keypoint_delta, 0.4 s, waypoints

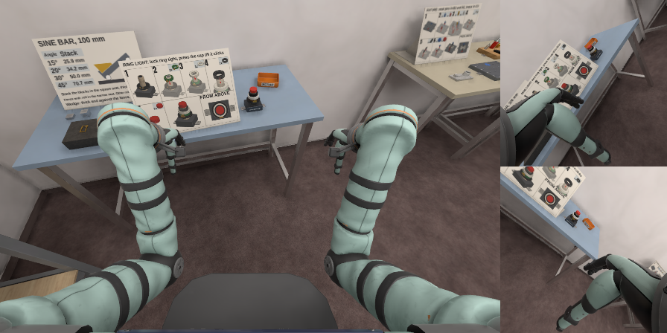R 225 407 352, 0 100 0, 0 0 100, 81, tips 13 -10 103, 18 89 104, 3 90 105. L -192 400 345, 0 100 0, 0 0 -100, 81, tips 13 10 103, 18 -89 104, 3 -90 105. Base. Head 0 50. Camera 1465, 0 79 61, 100 0 0

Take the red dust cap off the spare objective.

R502501502499501500499501500 L502500502500501500500501500 B545436559
